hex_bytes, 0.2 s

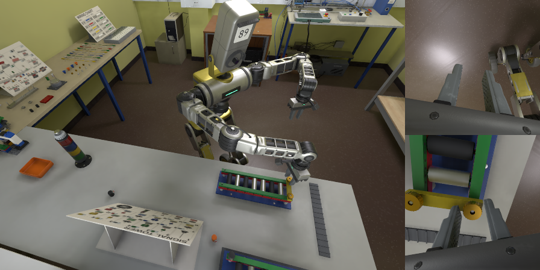R 372 794 429, 0 100 0, -15 0 99, 34. L 489 738 783, 0 100 0, -99 0 -17, 30. Base. Camera 1665, -3 74 67, 100 4 0

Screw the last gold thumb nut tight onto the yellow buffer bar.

8008008008027FD2EEB12800800800800800800BA5800800800
